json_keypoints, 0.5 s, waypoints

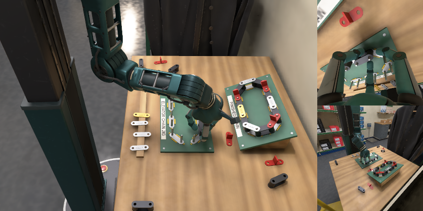R 356 -86 36, 0 8 -100, -91 -41 -3, 34, tips 0 -25 152, 22 13 153, -22 13 152. Base. Camera 177 -681 752, 4 71 -70, 100 -5 1
{"arm": {"points": [355.8, -95.3, 155.5, 380.5, -74.8, 36.7, 331.3, -96.7, 35.0], "thumb": [0.0, -25.0, 152.5], "index": [22.0, 12.7, 152.8], "middle": [-21.9, 12.6, 152.1]}, "base": [0.0, 0.0, 0.000]}

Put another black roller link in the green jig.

{"arm": {"points": [387.3, -119.1, 189.9, 412.2, -99.0, 71.1, 362.9, -120.4, 69.3], "thumb": [0.0, -25.3, 152.3], "index": [21.8, 13.0, 152.8], "middle": [-21.1, 12.1, 152.0]}, "base": [0.1, 0.0, 0.000]}
